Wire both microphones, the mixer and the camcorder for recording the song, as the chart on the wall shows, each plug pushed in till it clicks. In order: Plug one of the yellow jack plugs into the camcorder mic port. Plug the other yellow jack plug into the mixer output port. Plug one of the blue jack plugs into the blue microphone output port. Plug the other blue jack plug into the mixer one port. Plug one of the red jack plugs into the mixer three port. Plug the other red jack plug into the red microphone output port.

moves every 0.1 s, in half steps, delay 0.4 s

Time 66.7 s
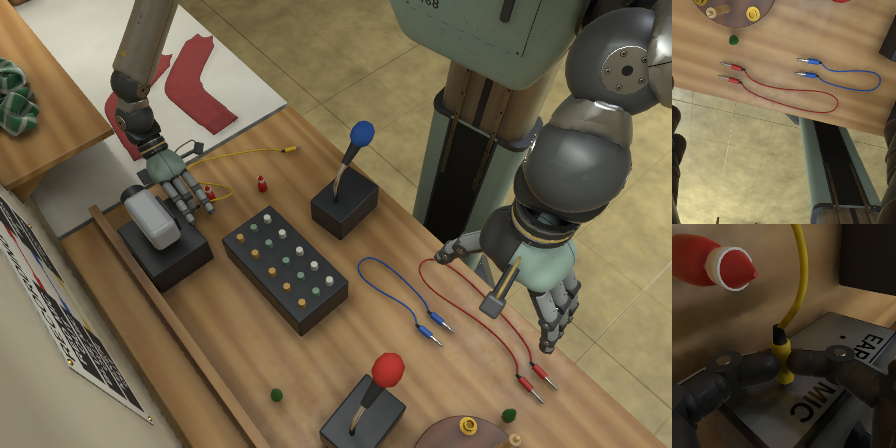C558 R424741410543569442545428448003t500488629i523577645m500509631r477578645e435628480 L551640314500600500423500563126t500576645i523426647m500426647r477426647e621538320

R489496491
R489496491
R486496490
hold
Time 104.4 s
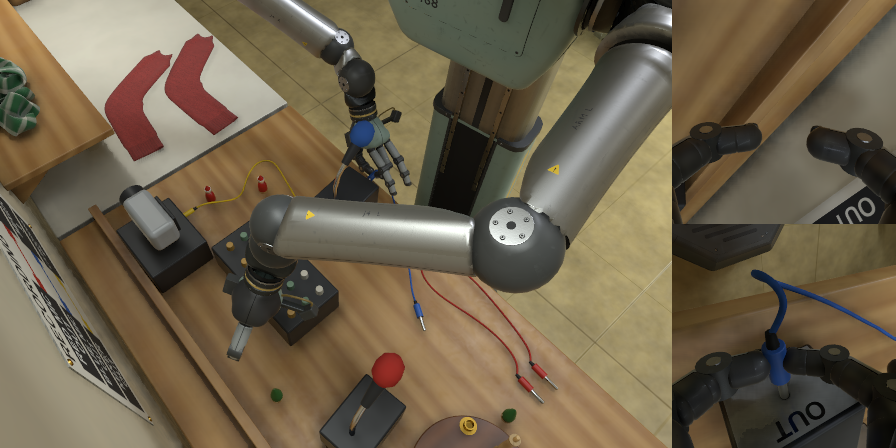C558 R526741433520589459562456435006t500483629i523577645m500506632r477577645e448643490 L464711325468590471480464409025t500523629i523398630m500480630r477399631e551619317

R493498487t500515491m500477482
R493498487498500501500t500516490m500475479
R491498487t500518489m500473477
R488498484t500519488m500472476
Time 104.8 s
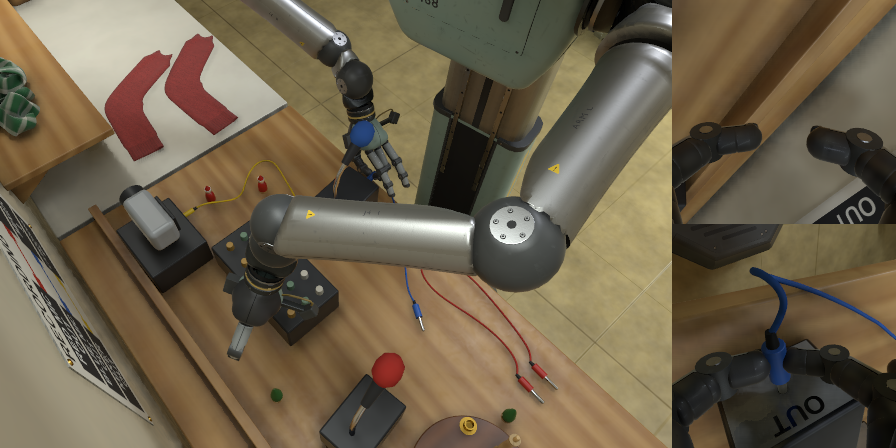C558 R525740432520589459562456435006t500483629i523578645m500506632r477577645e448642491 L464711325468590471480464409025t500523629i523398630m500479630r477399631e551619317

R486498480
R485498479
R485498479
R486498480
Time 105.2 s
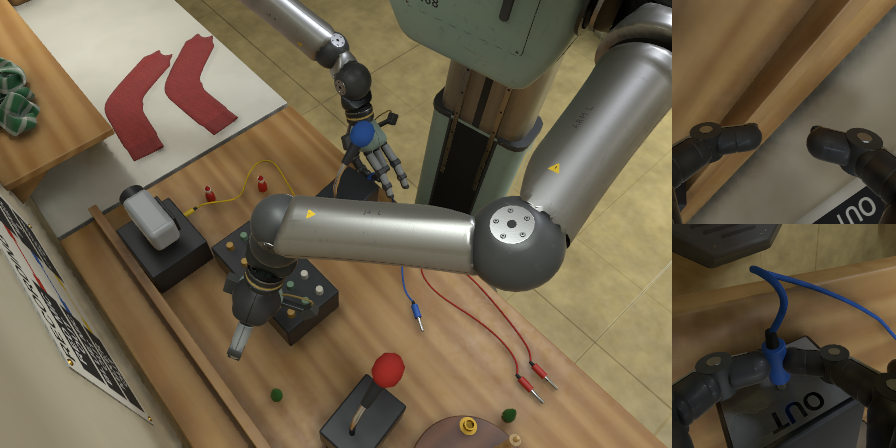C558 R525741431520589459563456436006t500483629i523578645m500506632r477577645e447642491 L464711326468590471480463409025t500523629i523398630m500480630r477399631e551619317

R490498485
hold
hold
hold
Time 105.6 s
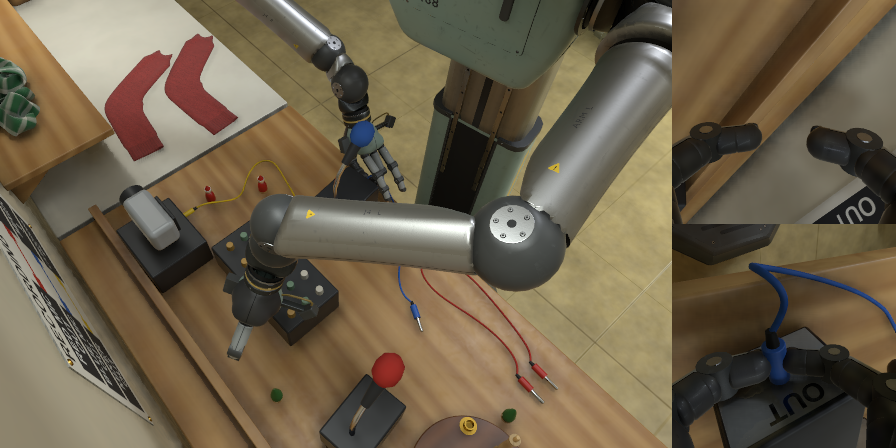C558 R523741429520589459563456436006t500483629i523578645m500506632r477577645e446641490 L464711325468590471480464409025t500523629i523398630m500480630r477399631e551619318

R498496494
R502496499
R503496500
R504496502t500514491m500477482
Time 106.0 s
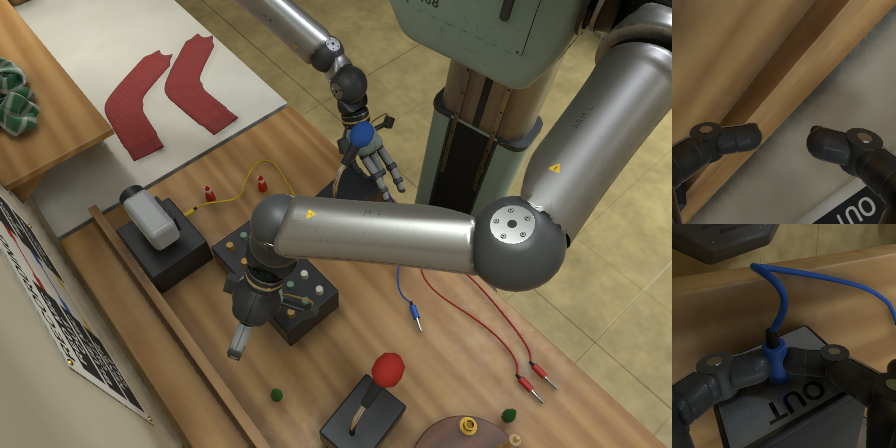C558 R523741429520589459563456436006t500483629i523578645m500506632r477577645e446641490 L464711326468590471480464409025t500523629i523398630m500479630r477399631e551619317

Rt500505497m500491495
R502496499t500499500m500499500
Rm500501500
R500500497t500499500
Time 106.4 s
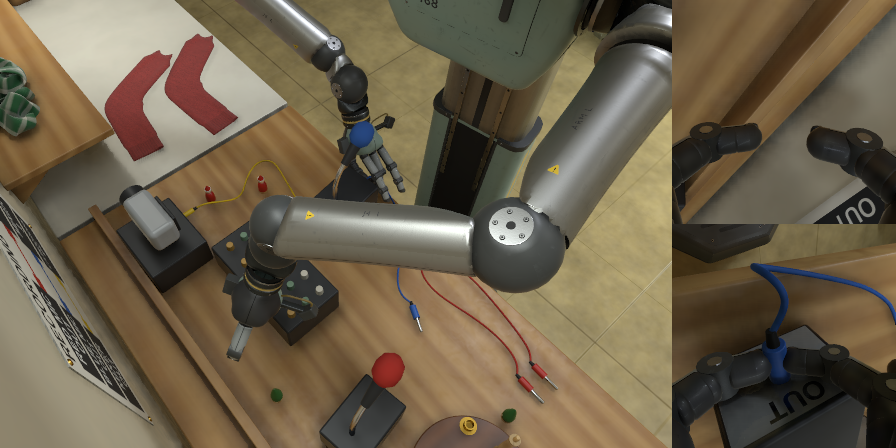C558 R523741429520589458563456436006t500483629i523578645m500506632r477577645e447641490 L464711325468590471480464409025t500523629i523398630m500479630r477399631e551619317

Rm500501499
Rt500497499m500503499
Rt500494500i500508496m500508499r500508496
Rt500490500i500515491m500514498r500517491
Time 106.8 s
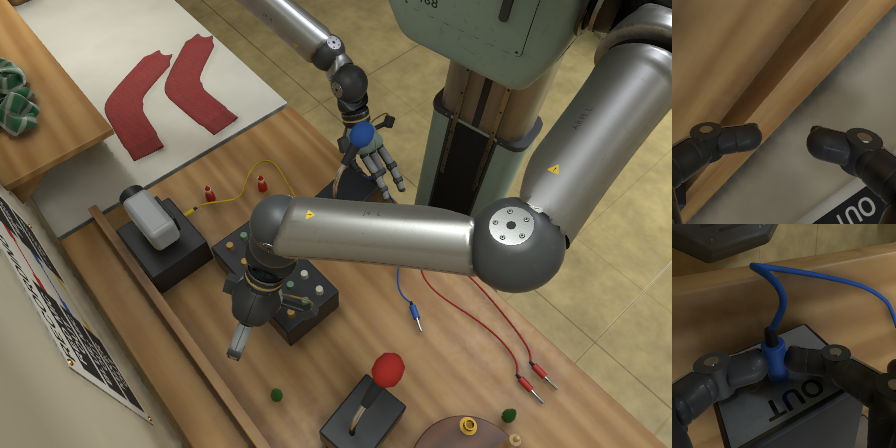C558 R523740429520589458563456436009t500481629i523578645m500508633r477577645e446641490 L464711325468590471480464409025t500523629i523398630m500480630r477399631e551619317

Ri500516490m500512499r500515492
Rt500496500i500515490m500507499r500513491
Rt500501500i500512492r500511492
R502496503t500503500i500508494r500509493 L506498501500498500500
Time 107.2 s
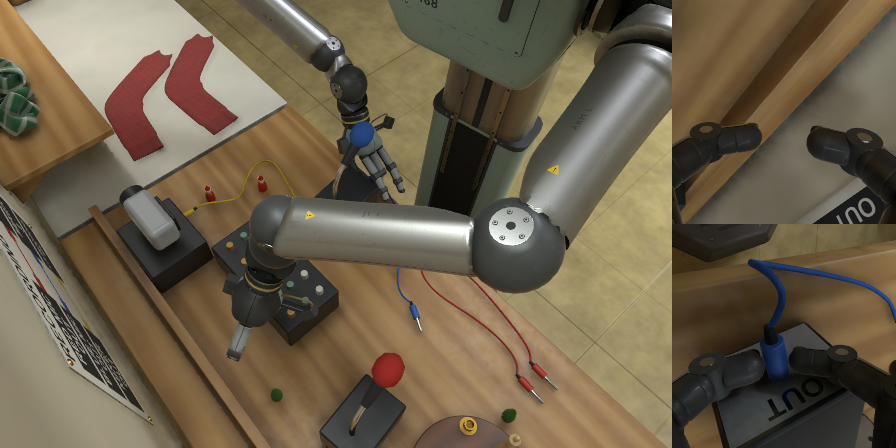C558 R522740429520589458563456436020t500477629i523584642m500514632r477584642e446641490 L464711325468590471480464409025t500523629i523398630m500480630r477399631e551619317

R503482515t500504500i500505496r500507495 L516500506503490500500
R505466528 L531500512503482500500
R507460541r500502498 L542500517503476500500
R508460549r500501499 L548500520506470501500
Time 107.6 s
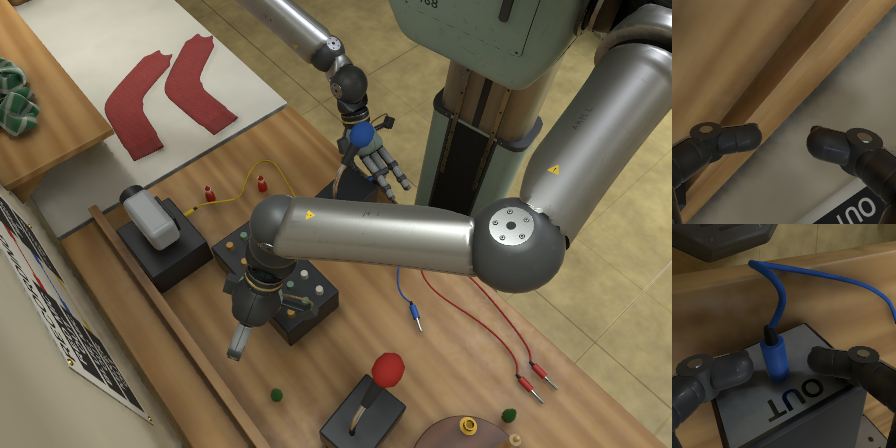C558 R522740429520589458563456436030t500474629i523600631m500521631r477600631e446641490 L464711325468590471480464409025t500523629i523398630m500480630r477399631e551619317

R495462555502494503500t500501500 L557502521507466503500r500498498
R477464561503488508500 L564504521506462501500e510514497
R457466567505484511500 L566504520508460501500r500497497e503498498
R443468572508480514500 L564502521508460501500e498482494
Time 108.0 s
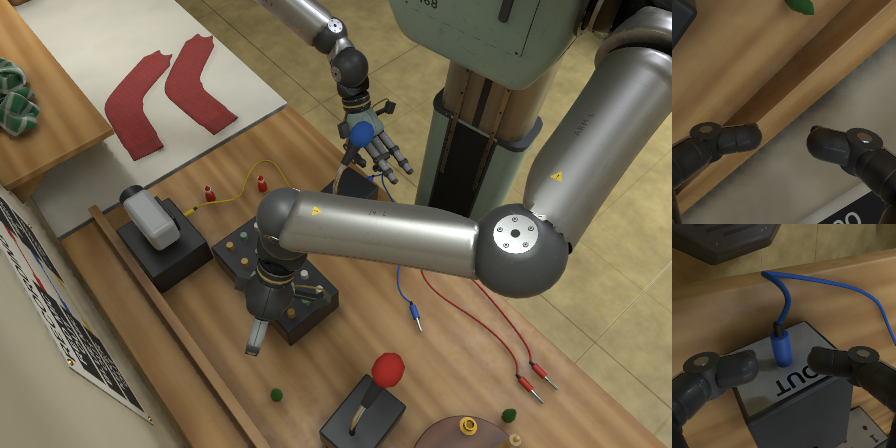C558 R523732437520589458563456436028t500476629i523603629m500521631r477602629e447635498 L472712329473591469497467406025t500523629i523398630m500480630r477399631e553622317

R426466555507474517500 L567500521507458503500e494474495
R416466530507472520500 L567500521507458503500e492472496
R412468497507472520500 L567500521507458503500e492470496
R415472467506472518500 L564500521507458503500e490468497
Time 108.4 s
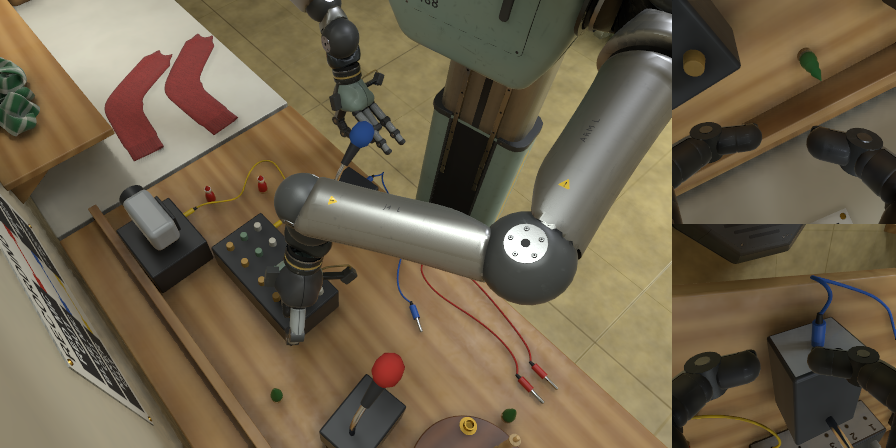C558 R514725452517592465573464442027t500477629i523603629m500521631r477603629e446616508 L486713333481593467526472407025t500523629i523398630m500479630r477400631e555622315

R415476450506474518500 L562500522508458504500e489466498
R419480442503476518500 L562500525508458504500e490468500
R423480437503476518500 L565502525506458505500e490470503
R427478432504476519500 L565504525506458505500e488470504
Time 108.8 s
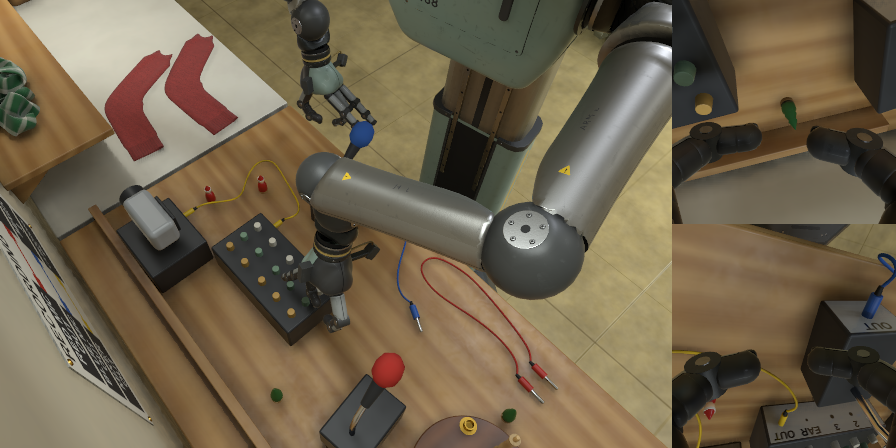C558 R494718453511595472588478459027t500477629i523603629m500521631r477603629e448597515 L500713338489594467554478419025t500523629i523398630m500479630r477400631e554615314

R434478429503476518500 L563508524506456505500e488472504
R442478426500478517500 L563510519506456505500e491474504
R445480419500476517500 L561516520506456505500e489478505
R451484414500476517500 L557524518506458505500e497498502
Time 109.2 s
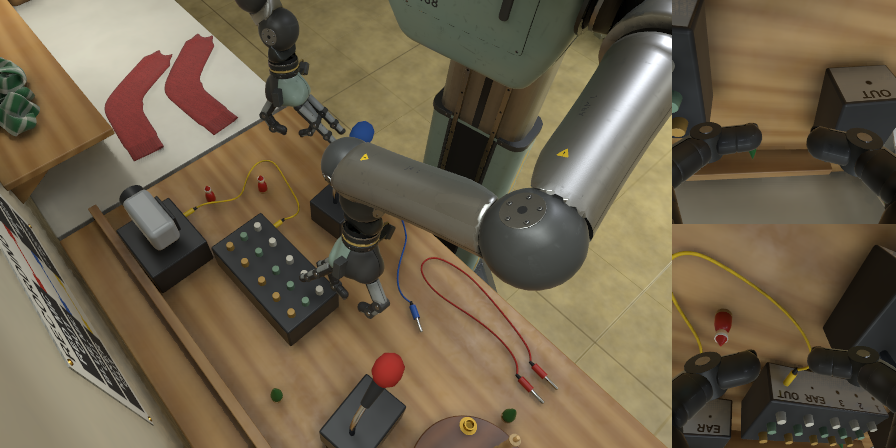C558 R476714439502597475597491476027t500477629i523603629m500521631r477603629e446599513 L514714343495595469578484439025t500523629i523398630m500479630r477400631e552608314

R461486410498478518500 L553530516505458507500e509524499
R467486406497478520500e468544424 L552538517503456508500e515540497
R475488400496476518500 L547546518503456508500
R481490398494476516500 L543550516503458508500
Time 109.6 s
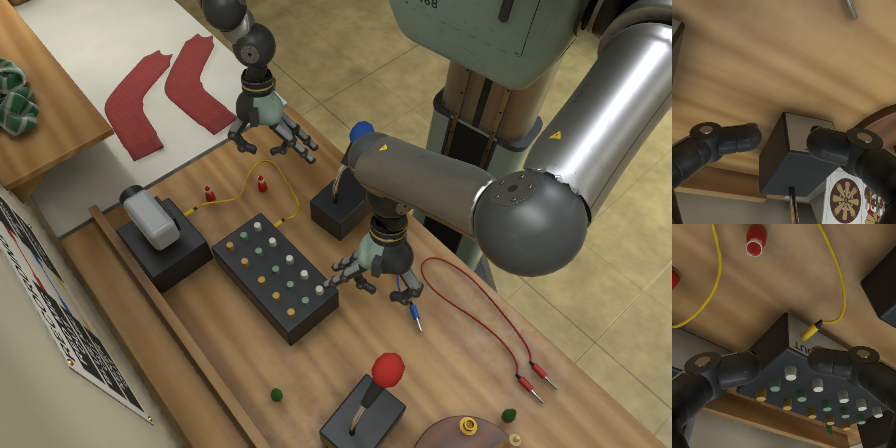C558 R463709421495596474600504494027t500477629i523603629m500521631r477603629e439607501 L527718348500596472594490467025t500523629i523398630m500479630r477400631e550605315

R486490397494478516500 L538548515502462506500e528560497
R492494400494478516500 L532546514502468506500
R496494397493478517500 L525542511499474506500
R498494398492478516500 L520536508499480506500
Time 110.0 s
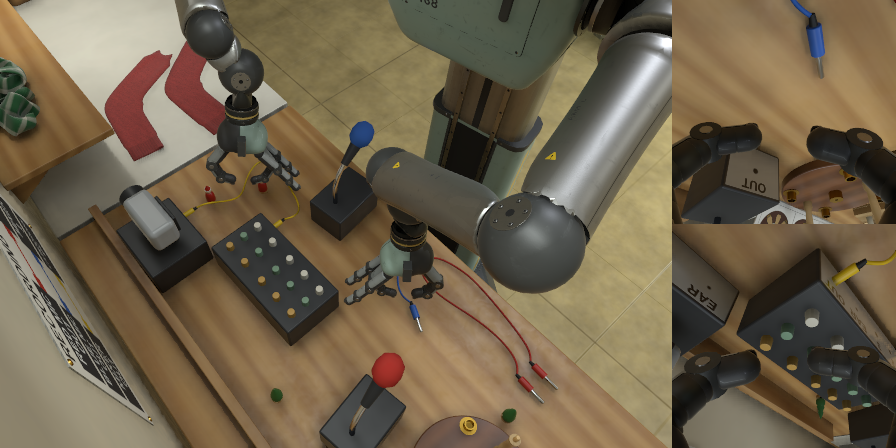C558 R456707399487594469598517512027t500477629i523603629m500521631r477603629e433616484 L537728351504597475600496500025t500523629i523398630m500479630r477400631e554615314

R500492397492478516500 L515530507501486504500
R500490397492478516500e501514418 L511526502501492502500e520528500
R499492392493478517500 L506516501500496500500e516520498
R496496395494478516500
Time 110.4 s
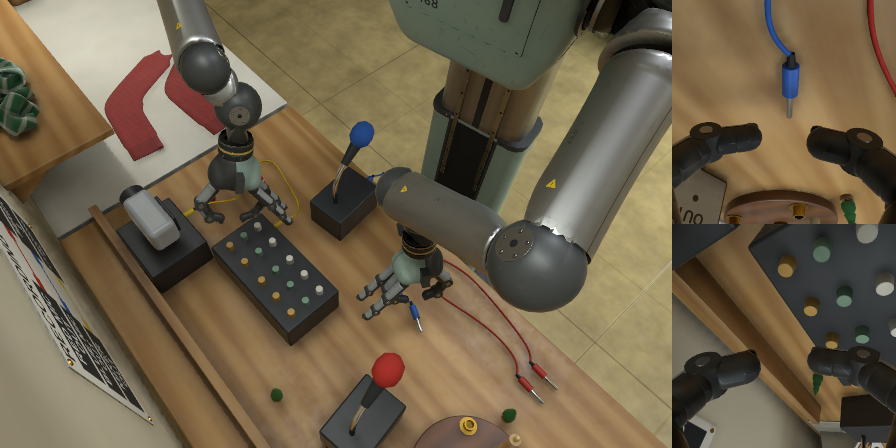C558 R454706376482591462592529527027t500477629i523603629m500521631r477603629e431622466 L543737354505597476598500521025t500523629i523398630m500479630r477400631e558625315

R497498404493478515500
R496504419494482512500
R497516448494488509500
R500524476496492505500
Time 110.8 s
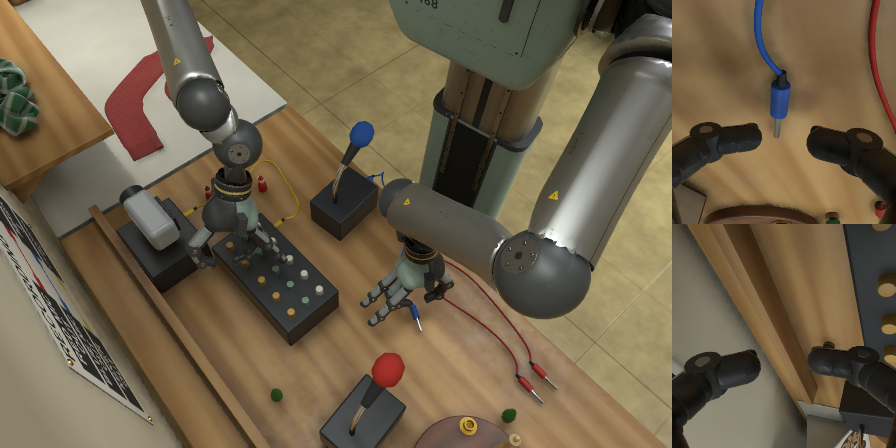C558 R453705352479586455582541540027t500477629i523603629m500521631r477603629e432625449 L544741354506597477597500525025t500523629i523398630m500479630r477400631e561629315

R501518494
hold
hold
hold
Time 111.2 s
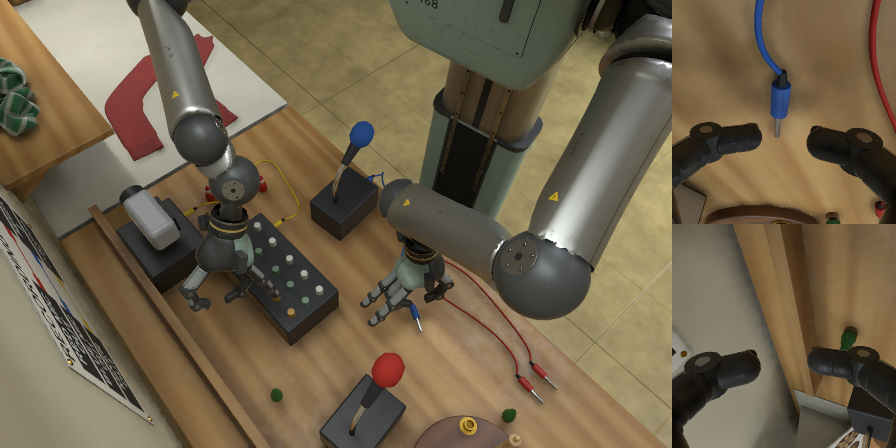C558 R452708339478583450574548547027t500477629i523603629m500521631r477603629e434628441 L544741354506597477597500525025t500523629i523398630m500479630r477400631e561629315

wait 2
L499516498
L496534498e517528503
L497538500501502502500e530540504
R503498500 L499532498e531538502
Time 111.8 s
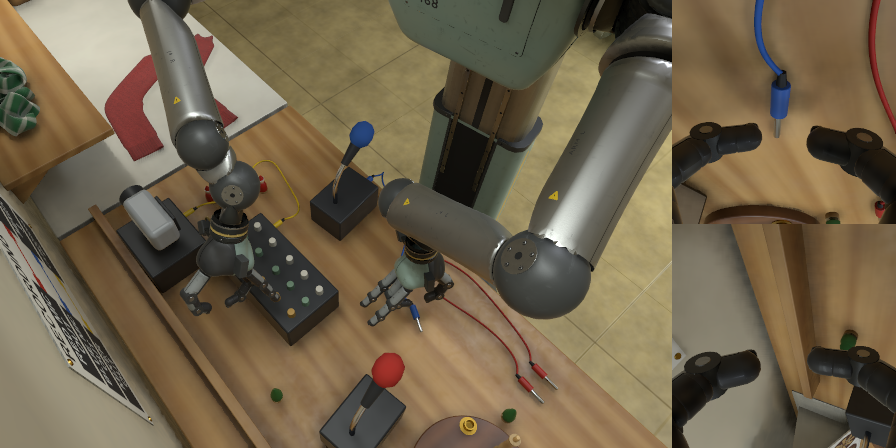C558 R452709339478583449574548547027t500477629i523603629m500521631r477603629e434628441 L544741354506597477597500525025t500523629i523398630m500479630r477400631e561629315

L500526500e525530504
L502518499e518522504
L500508500e510510503
Li500499499
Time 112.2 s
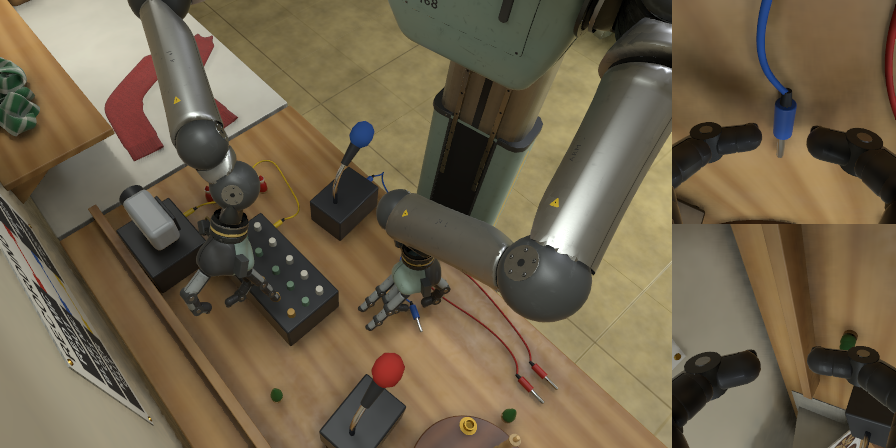C558 R452709339478583449574548547027t500477629i523603629m500521631r477603629e434629441 L543748354505597477597500524025t500523629i523398630m500479630r477400631e566637316

Li500499499
Lt500499501i500501500m500501501r500497498
Lt500496501m500504501
Lm500505500
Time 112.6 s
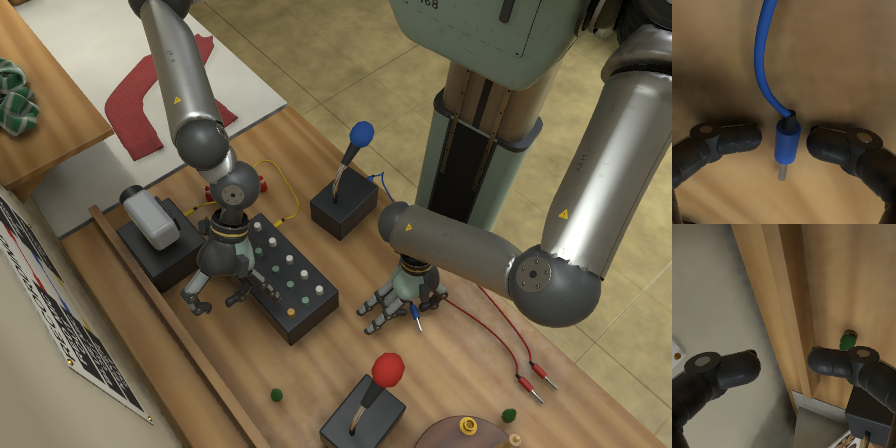C558 R452709339478583449574548547027t500477629i523603629m500521631r477603629e434628441 L542751353504597477597501524025t500522628i523397629m500479630r477400631e569639316

Lt500496500m500505500
Lt500496500m500505500
Lm500505500
Lt500497500m500505500
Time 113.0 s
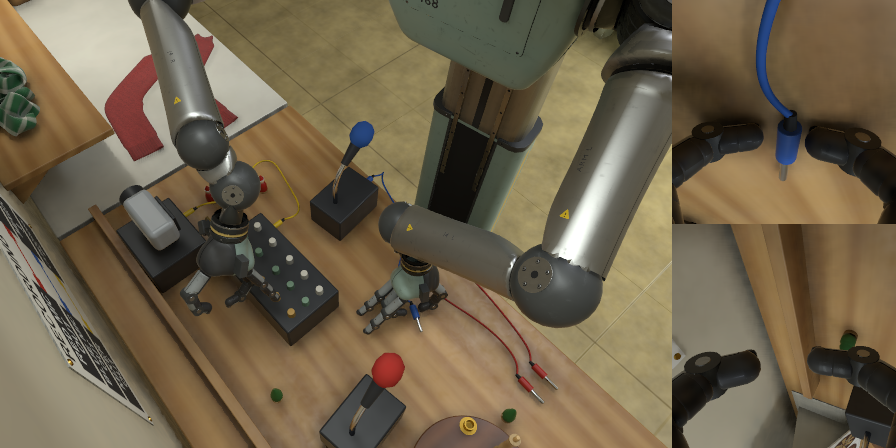C558 R452709339478583449574548547027t500477629i523603629m500521631r477603629e434628441 L542751353504597477597502524020t500520629i523398630m500482631r477398630e569639316

Lt500497500m500505500
Lt500501500m500501499
Lt500495496i500501501m500511493r500503503
Lt500488492i500503503m500520485r500506505
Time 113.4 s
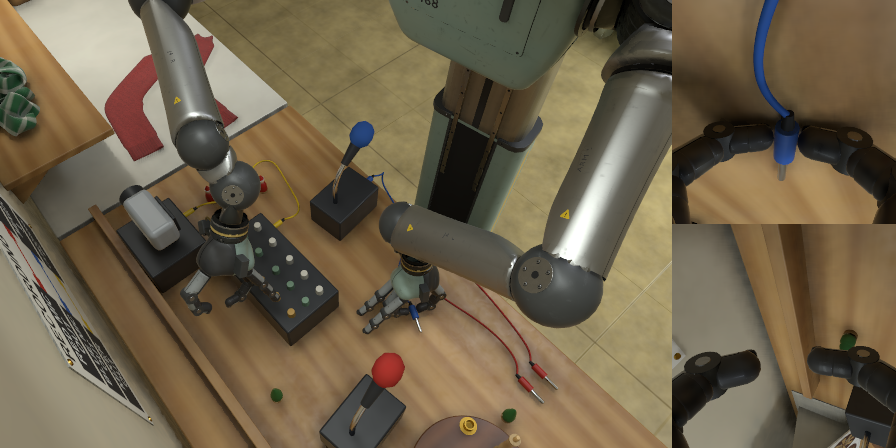C558 R452709339478583449574548547027t500477629i523603629m500521631r477603629e434628441 L542751353504597477597502524012t500517629i523398630m500487631r477397629e569639316

Lt500483489i500507506m500525480
Lt500484490i500509508m500523483r500506505
Lt500483490i500508507m500525483r500506505
Lr500507505
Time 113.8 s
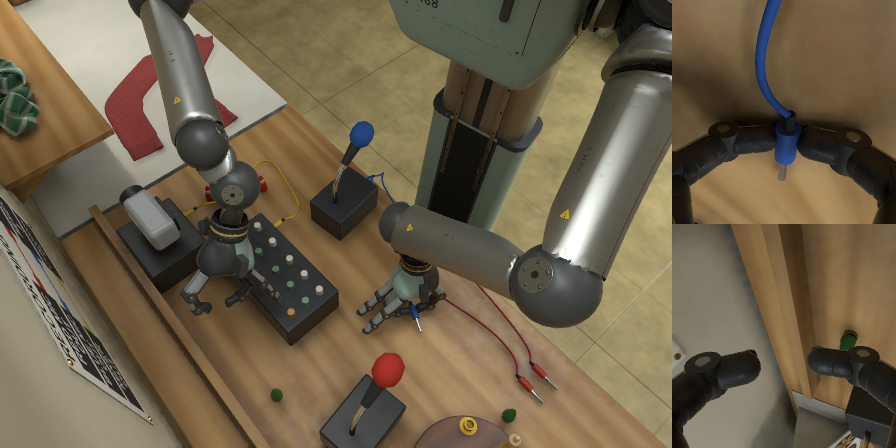C558 R452709339478583449574548547027t500477629i523603629m500521631r477603629e434628441 L542751353504597477597502524008t500516628i523398630m500490629r477399631e569639316

L506500501i500509507m500525482
R503502500 L506482501500502497500r500505503
R503506500 L501464504502506499500i500508506r500506504
R504506502 L489458513503516508500t500485491i500507505m500524483r500507504
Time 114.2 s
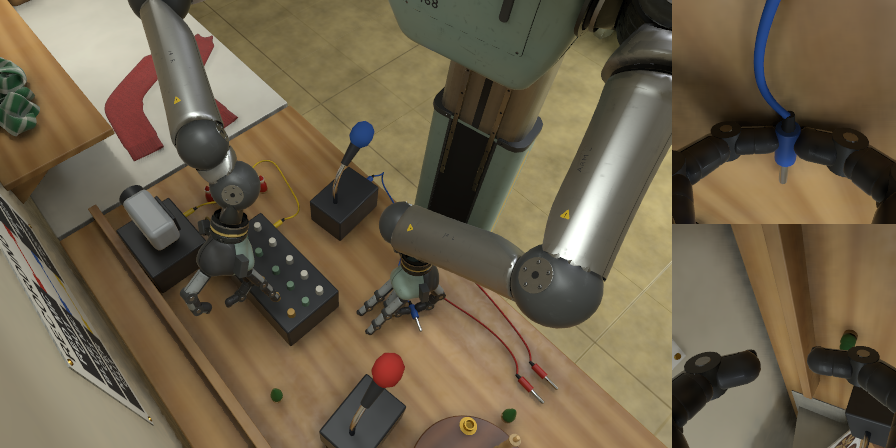C558 R452709339478583449574548547027t500477629i523603629m500521631r477603629e434628441 L542751353503597477597503524006t500514628i523399631m500490630r477407637e569639316

R503506500 L482462523507526517500t500489494i500507504m500519488r500507504
R501506502 L477476526511532522500t500492496i500507504m500514492
R504506502 L477488529512536523500i500507504r500504502
R504506502 L478494528512536523500t500490494i500507504m500516490e555488473
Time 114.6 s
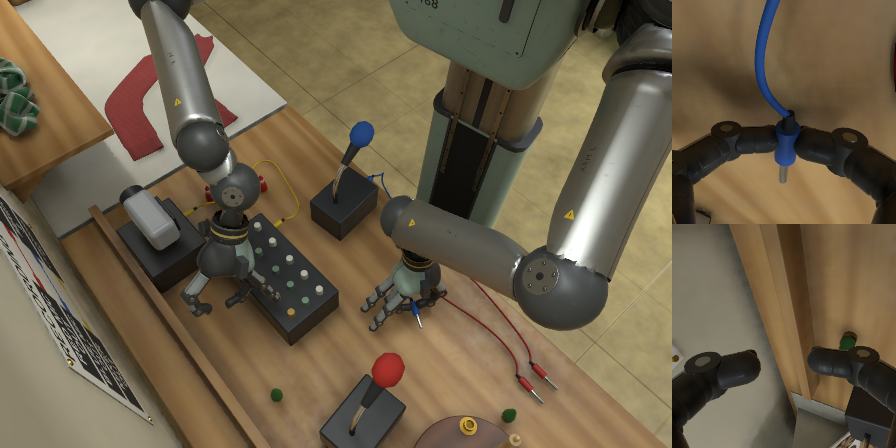C558 R452710339478583449574548547027t500477629i523603629m500521631r477603629e434629441 L541745355499598478598505518006t500514628i523408638m500490630r477414641e569636314

R501506502 L477494526512534523500t500488493i500507503m500519488e571500476
L477494526510534525500t500487491i500505502m500521485e580508482
L477494526511534526500t500485490i500503501m500523483e580510487
R503498500 L479496525511534526500t500484489i500502501m500525480e574514494
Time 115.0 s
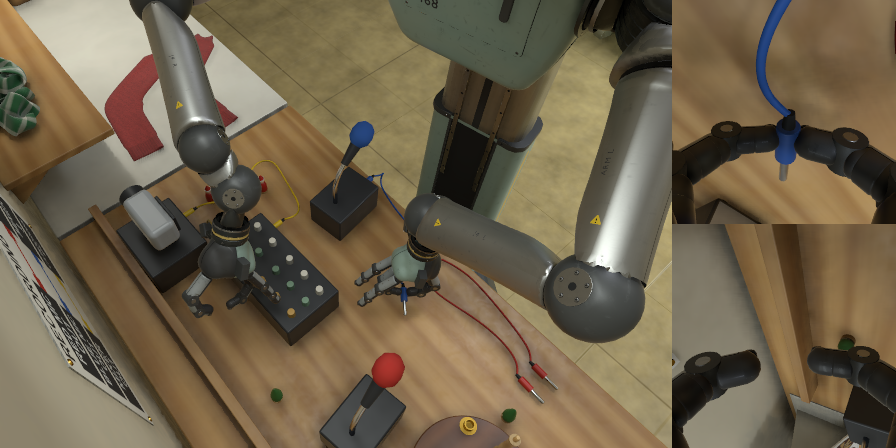C558 R452712339478583449574548547027t500477629i523603629m500521631r477603629e435630442 L535741361479597489598521494007t500515628i523416642m500490630r477419644e578632308

L476496525511536526500e572520500
L473496524511534526500t500482489m500527480e558518505
L473496524511534526500e543516509
L471496525511536526500e530516508
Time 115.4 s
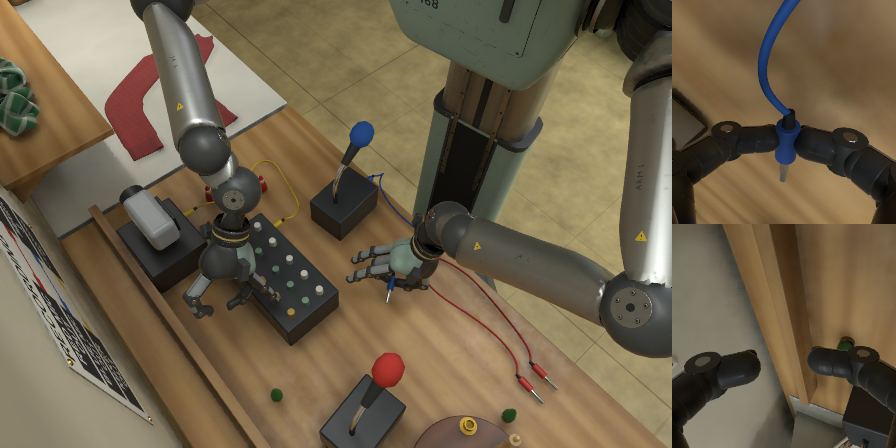C558 R452713339478583449574548547027t500477629i523603629m500521631r477603629e435630442 L529740367461592505588539472006t500515628i523421645m500490630r477420645e594635305

L470498524511536526500
L466500517512534523500
L460502509512532521500t500484489m500526480r500501500
L459508495509522516500t500487492i500501500m500522485
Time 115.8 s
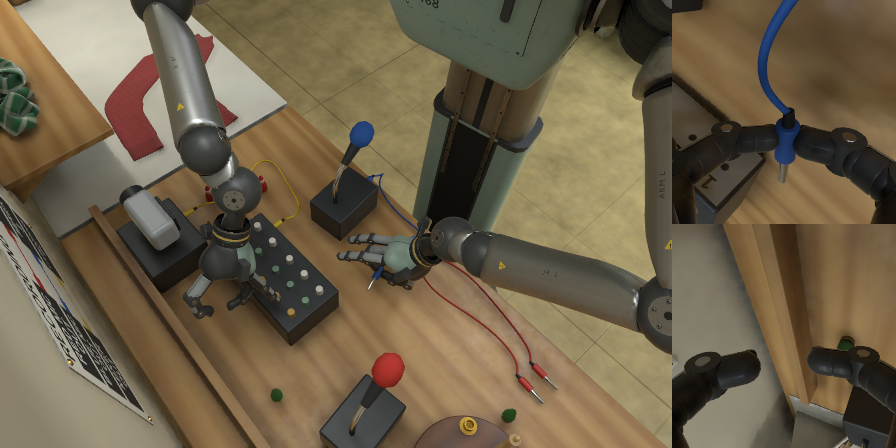C558 R452713339478583449574548547027t500477629i523603629m500521631r477603629e435630442 L522739373448582524569556454006t500514629i523422645m500490631r477420645e604639307

L468510486506512508500m500521485r500501500
L483506490t500491495i500503501m500516490r500503501
Lt500492495i500501501m500514491
L501500502500500500500
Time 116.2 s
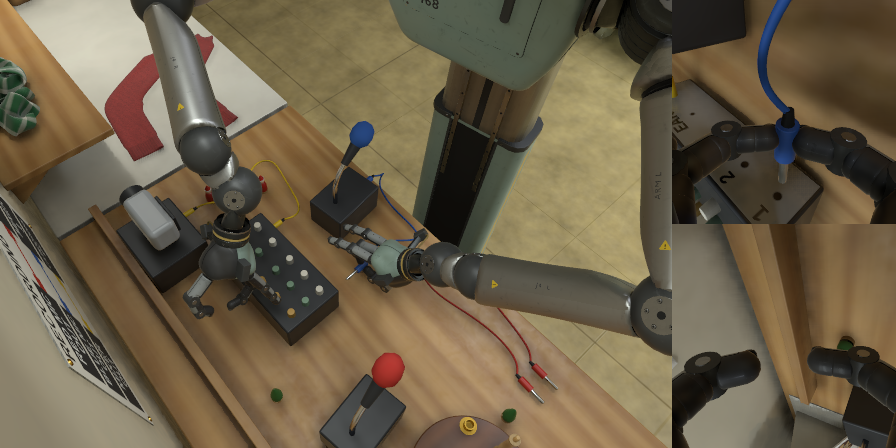C558 R452713339478583449574548547027t500477629i523603629m500521631r477603629e435630442 L514740375444571542548569446006t500514629i523423645m500490631r477421645e600640307

Li500499500r500501500
hold
L503498500
R501498502 Li500499499r500498500
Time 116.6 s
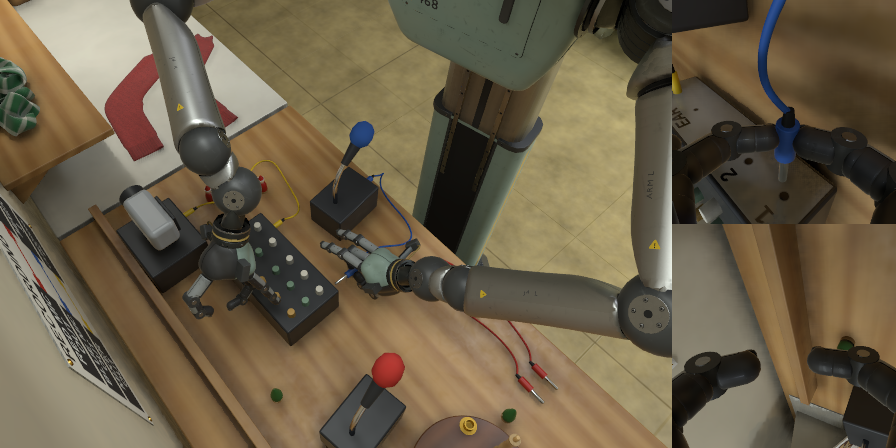C558 R452713339478583449574548547027t500477629i523603629m500521631r477603629e435630442 L511741373444570545546571446006t500514629i523424646m500490631r477423646e598640308

hold
R500496503
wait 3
R504512495 L498500497497496502500
R506524491 L495498493496490505500
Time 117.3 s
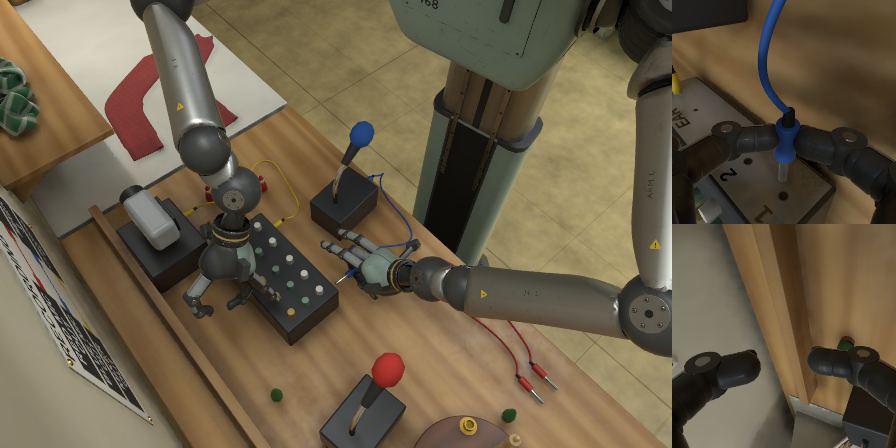C558 R452712339478583449574548547027t500477629i523603629m500521631r477603629e434630442 L511741373444570545546571446006t500514629i523423645m500490631r477422645e599640308

R505524494 L494498492498492504500
R500516497 L493498490498496501500
R500516500 L491498491498498501500
R501516502 L493498493
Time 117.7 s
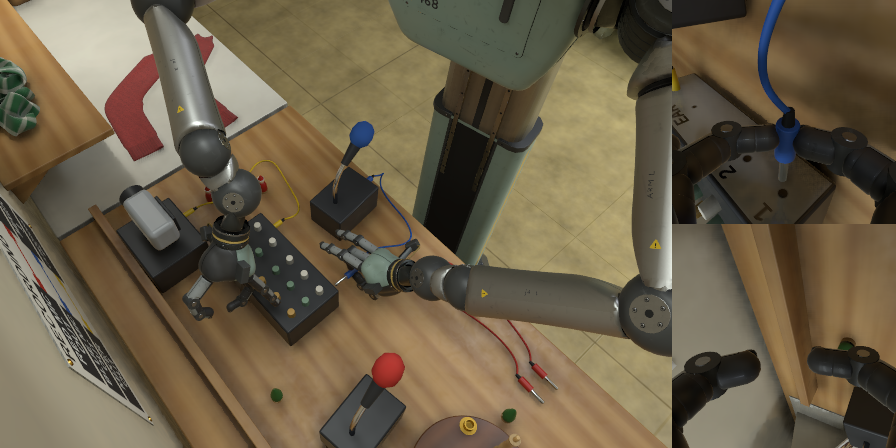C558 R452715338478583449574548547027t500477629i523603629m500521631r477603629e435631441 L511741372442570541547571447006t500514629i523423645m500490631r477422646e600641308

L494500495
R503512505498500501500 L495500493
R503510505 L494498492
L493498493
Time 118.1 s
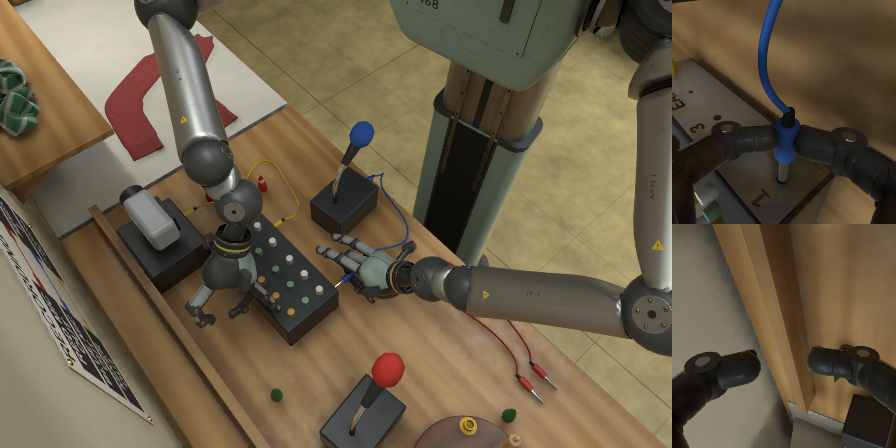C558 R452718337478583449574548547027t500477629i523604628m500521631r477603629e436632440 L509741370440570540547570447006t500514629i523423645m500490631r477422646e600641308

L493498493e488494497
L494498495
Ri500499500 L493498493t500491495i500499500m500516490r500499499
L491498491t500489494m500518488
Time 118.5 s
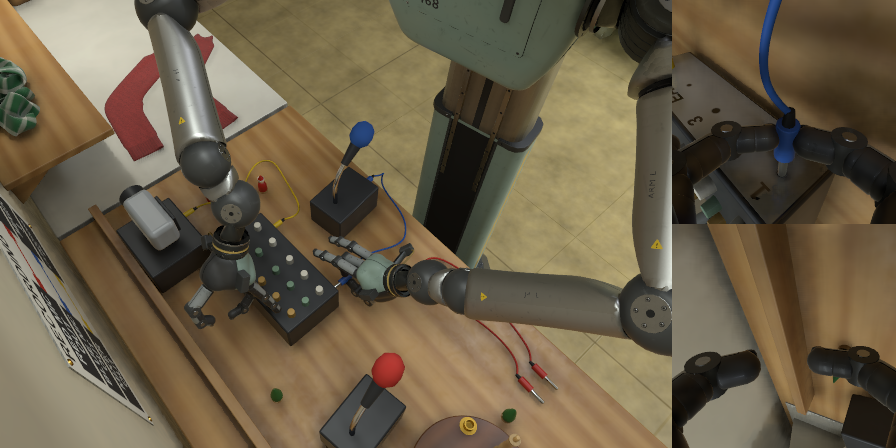C558 R452718337480584450575546547027t500477629i523603629m500521631r477603629e436632439 L507741369440570540547570447006t500514629i523423645m500490631r477422646e599641308

L490498490t500487492m500521485
Ri500499501 L490500490t500486491m500523483r500501500
Ri500502499 L489500488t500484489m500525480
L488498487t500483488m500527478
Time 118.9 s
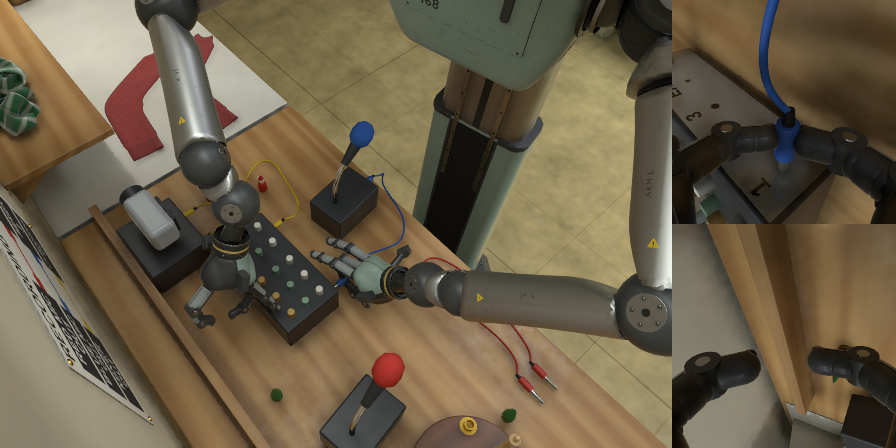C558 R452718337480584450575546547027t500477629i523603629m500521631r477603629e436633439 L506741368440570540547570447006t500514629i523422645m500490631r477422645e597640308

Ri500498501 L487496485
Ri500498502 L484496482
L484498482
Ri500497502 L486498483
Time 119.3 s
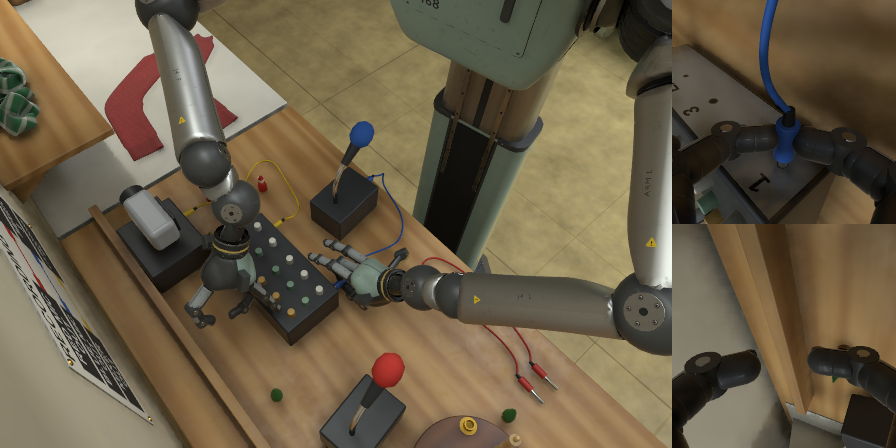C558 R452718337480584450575546547027t500477629i523604628m500521631r477603629e436633439 L505741367441570540547571447006t500514628i523422645m500490631r477423645e596640308

L488496487
Ri500496503 L492496489
hold
hold
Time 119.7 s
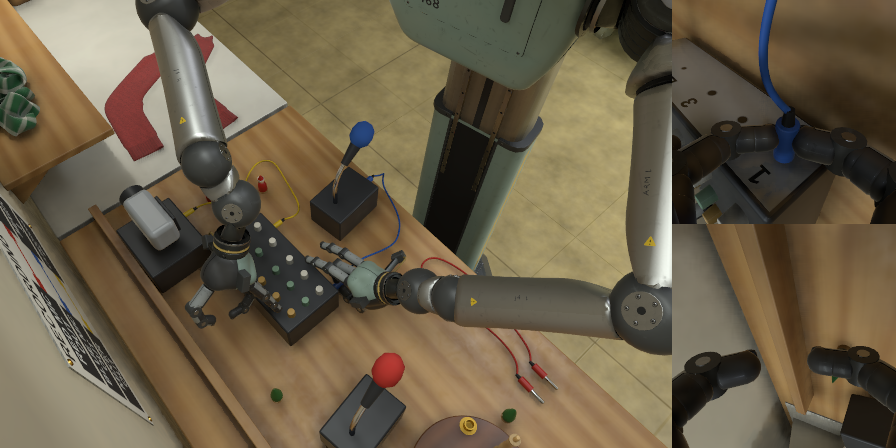C558 R452719337480584450575546547027t500477629i523605627m500521631r477603629e436633439 L503741365441570540547571447006t500514628i523422645m500490631r477423645e595640308

R501504502 L495498493
R502500503i500496504 L500498497
R501490502i500496504 L502496499
R500480503i500495504 L504496499t500487492m500522484
R501474502i500498502 Lt500495498m500509496
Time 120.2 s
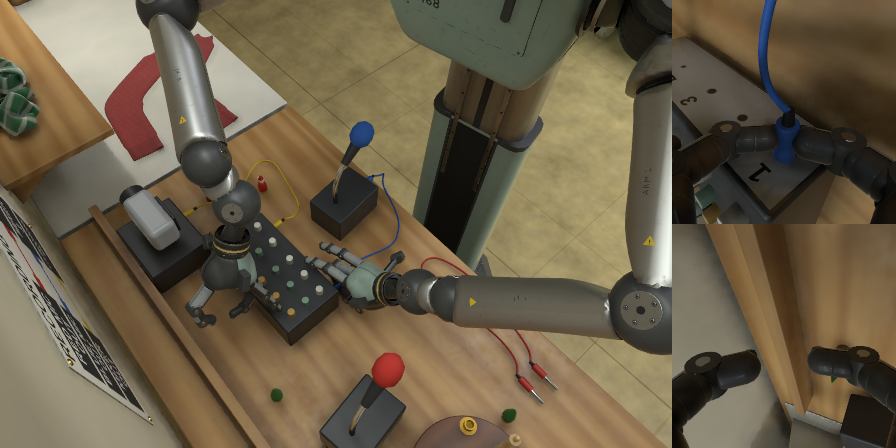C558 R452718337480584450575546547027t500477629i523604627m500521631r477603629e436633439 L503741365441570540547571447006t500514628i523422645m500490631r477423645e596640308

R504474502i500501499 L502498499t500501500m500501500
R504476502i500503498 L500498497m500499500
R501482502 Lt500501499
R500490500 Lt500501499m500499499
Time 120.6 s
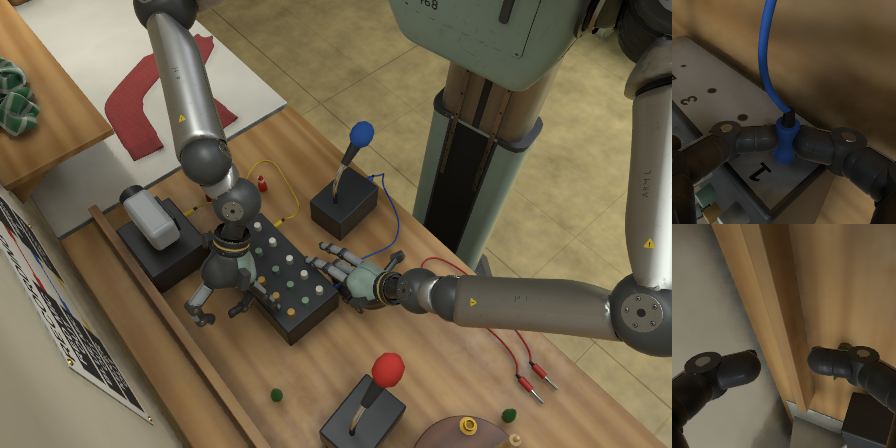C558 R452716337479584449574548547027t500477629i523600631m500521631r477603629e435632441 L503741365440570540547570447006t500514629i523422645m500490631r477423645e596640308

R501496502 L500500500t500503499m500498499
Lt500507500i500492496m500492499r500492496
Lt500508501i500486492m500489499r500486492
Lt500505501i500486492m500492500r500486492
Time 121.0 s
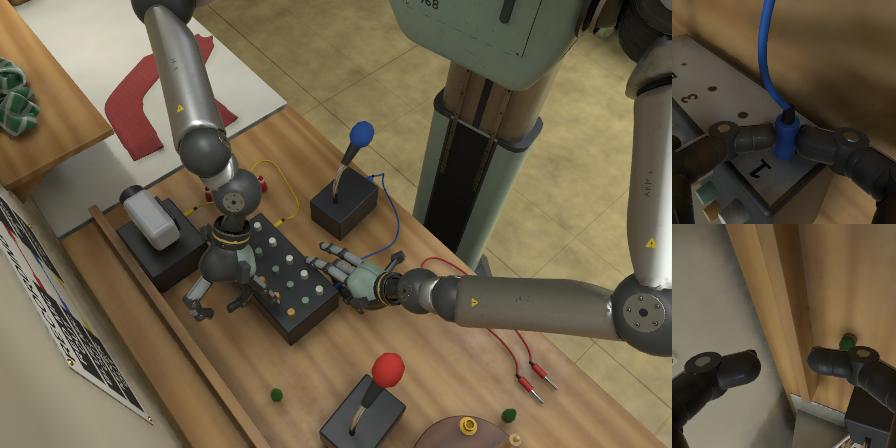C558 R453712337478583449574548547027t500477629i523603629m500521631r477603629e435630441 L503741365440570540547570447010t500516629i523422645m500488632r477423645e596640308

Li500487491m500496500r500487492
Li500488492r500490493
L507492500i500490493m500501500r500492494
L519476496i500493495r500493495
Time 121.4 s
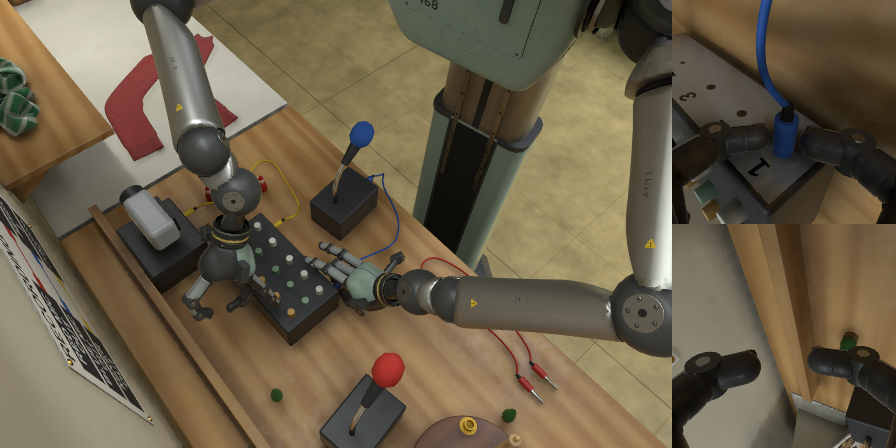C558 R453712338478583449574548547027t500477629i523603629m500521631r477603629e435630441 L503741364440570540547570447023t500521629i523413641m500480630r477414641e596640308

L530462494
L534454496i500499499r500496497e529464482
L544454496500496497500
L556464489497490492500
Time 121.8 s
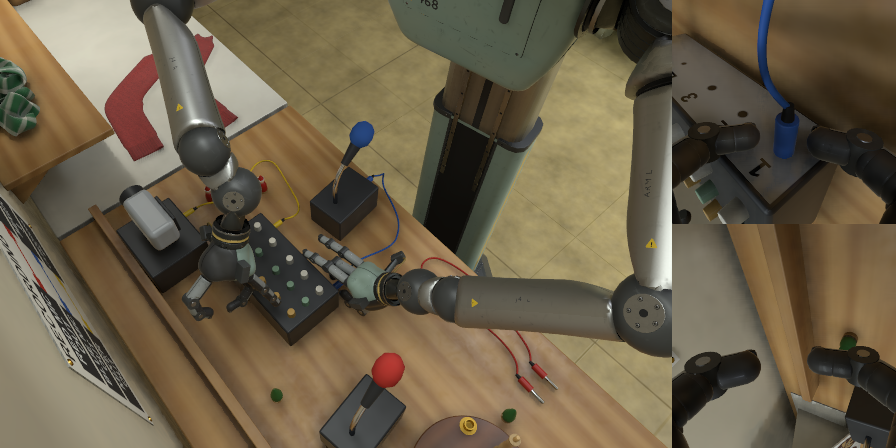C558 R452712338478583449574548547027t500477629i523603629m500521631r477603629e435630441 L504740364440570540547570447026t500523629i523399631m500479631r477403633e598638306

L571480479495482486500
L583496468494474482500
L593506461493468480500e568476498
L594506463492468479500e564478504
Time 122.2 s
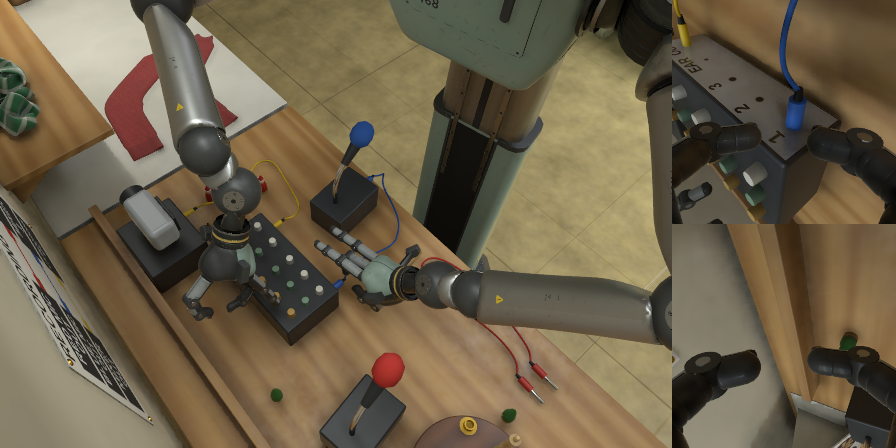C558 R453712338478583449574548547027t500477629i523603629m500521631r477603629e435630441 L513730363440571538550569448026t500523629i523398629m500479631r477398629e608631303

L594506463491466477500e575488515
L593508461493466476500e572490518
L593508461493466476500e558484515
L591508462490466475500e545482512
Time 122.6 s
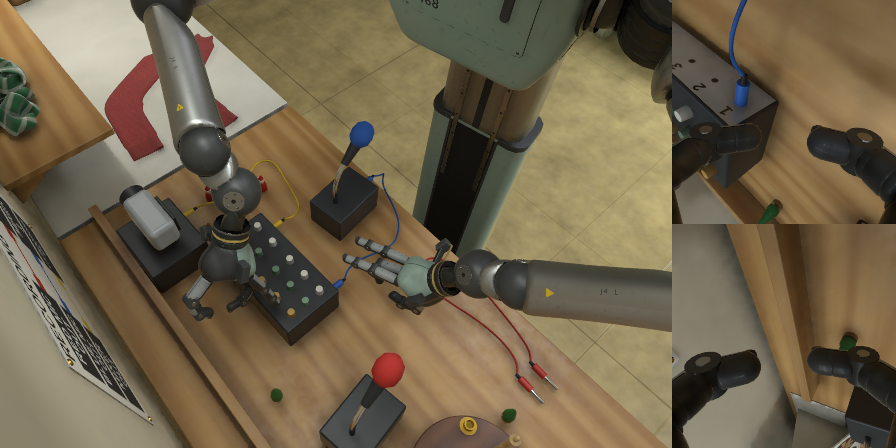C558 R453712338478583449574548547027t500477629i523603629m500521631r477603629e435630441 L531730355445580522568559457026t500523629i523398629m500479631r477397629e624625303

L589508463490466475500e537482510
L589508463491464474500e533484511
L588506464493466476500e529484509
L589508463491466477500e523484508
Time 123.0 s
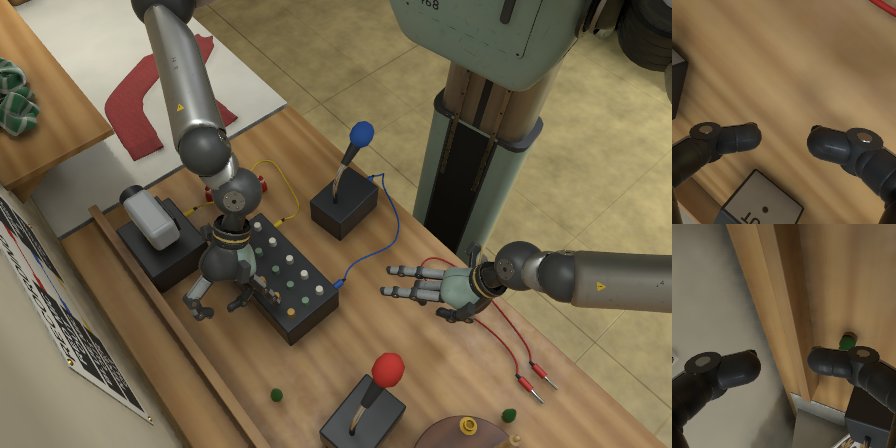C558 R453711337478583449574548547027t500477629i523603629m500521631r477603629e435630441 L552732345457590504587543474026t500523629i523397629m500479631r477397629e638622307

L590508461491466477500
L590508461491466474500
L587510463493468476500
L585512464492468479500
